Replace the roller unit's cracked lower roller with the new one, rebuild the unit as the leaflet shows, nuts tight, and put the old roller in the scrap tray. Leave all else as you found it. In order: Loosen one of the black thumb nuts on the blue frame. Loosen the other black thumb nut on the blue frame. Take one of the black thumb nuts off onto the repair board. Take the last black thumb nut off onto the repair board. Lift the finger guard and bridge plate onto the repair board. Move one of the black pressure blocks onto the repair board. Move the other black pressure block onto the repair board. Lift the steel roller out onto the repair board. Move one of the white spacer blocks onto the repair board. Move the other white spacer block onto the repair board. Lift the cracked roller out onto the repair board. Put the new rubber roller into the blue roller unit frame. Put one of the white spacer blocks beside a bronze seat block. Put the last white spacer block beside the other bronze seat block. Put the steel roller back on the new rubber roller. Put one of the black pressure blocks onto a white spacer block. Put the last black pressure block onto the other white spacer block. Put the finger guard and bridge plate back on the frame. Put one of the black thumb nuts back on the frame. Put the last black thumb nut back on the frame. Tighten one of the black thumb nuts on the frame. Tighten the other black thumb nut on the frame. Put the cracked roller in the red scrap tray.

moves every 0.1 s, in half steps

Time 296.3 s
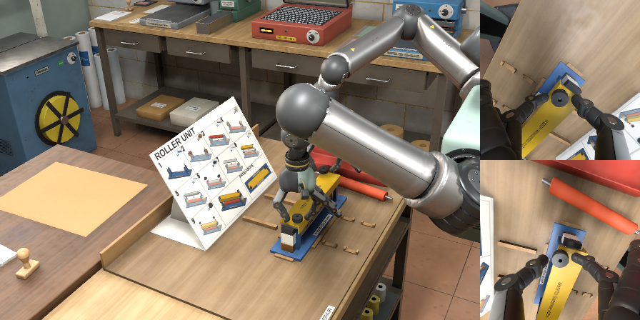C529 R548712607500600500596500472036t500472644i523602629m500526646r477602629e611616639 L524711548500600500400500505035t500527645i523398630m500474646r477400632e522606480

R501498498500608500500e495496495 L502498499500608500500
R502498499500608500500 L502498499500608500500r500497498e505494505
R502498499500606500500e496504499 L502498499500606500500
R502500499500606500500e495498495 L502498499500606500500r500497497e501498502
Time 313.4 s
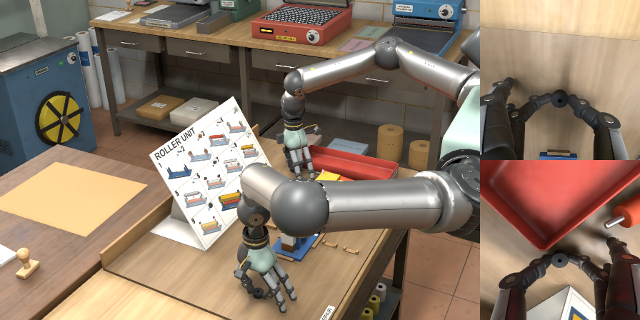C529 R530736652500600500539500408024t500478644i523579645m500520647r477579645e600638639 L496736506500600500414500551024t500521644i523423645m500479647r477418644e517633442

Lt500501500
Rt500499500m500500499 Lm500500499
Rt500497500m500502500 Lt500503500i500498499m500498500r500499499
Rt500492500i500508496m500508499r500508496 Lt500508500i500491495m500493500r500492495
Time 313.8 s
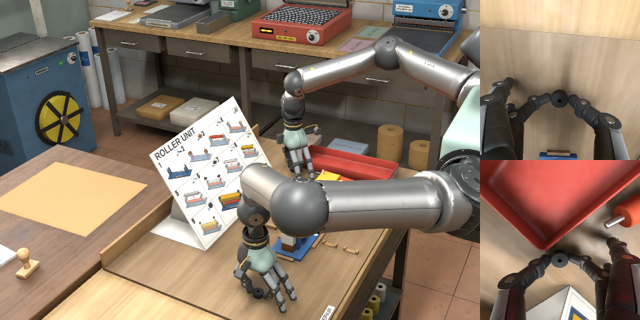C529 R530736652500600500539500408028t500476645i523579645m500521647r477579645e600638639 L496736506500600500414500551027t500523644i523422644m500478646r477418644e517633442

Rt500488500i500514492m500511499r500514492 Lt500511500i500486493m500490500r500488492
Rt500492500i500514492m500508499r500514492 Lt500508500i500482490m500493500r500484489
Rt500497500i500511492m500504500r500511492 Li500487492r500487491
Ri500508493r500508493 Li500489492r500490493
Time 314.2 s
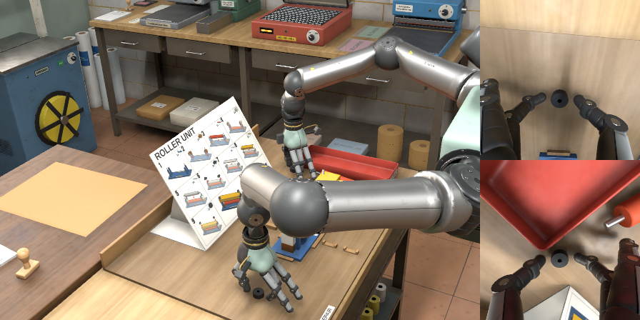C529 R530736652500600500539500408045t500468645i523594636m500530646r477594636e600638639 L496736506500600500414500551044t500531645i523404635m500470647r477401633e517633442

Ri500507494r500507494 Li500493494r500495495
Ri500507494r500507494
Ri500505496r500505496 L502496501r500497498
R502488501 L502478499i500498498
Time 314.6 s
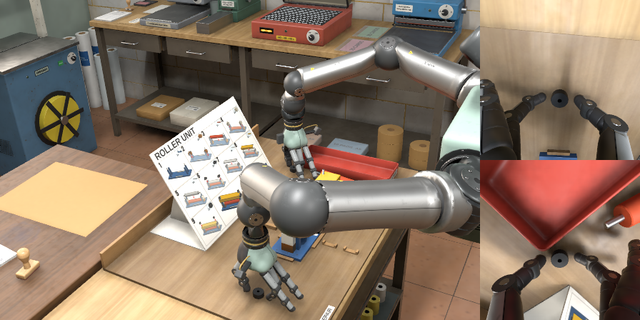C529 R530736652500600500539500408044t500468645i523601630m500530646r477601630e600638639 L496735506500600500414500551044t500532645i523400632m500470647r477400632e517633442

R504476501 L502454499i500497497
R504462499 L502428501r500498498
R505454497 L504410501
R512450493500498500500 L506400508i500496497
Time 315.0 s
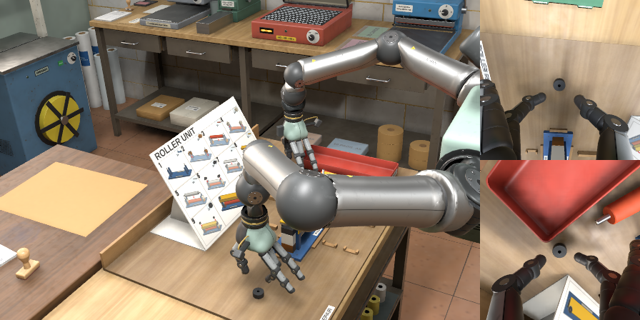C529 R530728651500600500539500408044t500468645i523602629m500530646r477602629e601634639 L496719506500600501414499551044t500532645i523400631m500470647r477397629e519628439

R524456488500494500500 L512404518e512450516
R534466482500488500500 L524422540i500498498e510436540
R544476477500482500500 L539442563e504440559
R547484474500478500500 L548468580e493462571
